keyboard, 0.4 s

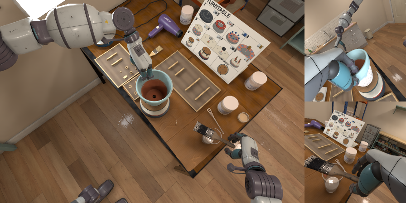R 352 803 75, -17 97 19, 54 -7 84, 32, tips 21 32 153, 33 85 155, 9 84 155. L -47 699 385, 8 99 -11, -61 14 78, 0, tips 21 -47 152, 34 -66 154, 10 -66 153. Base. Camera 1695, -1 94 34, 100 1 0

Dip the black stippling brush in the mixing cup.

R> a1 w1 k5 l5
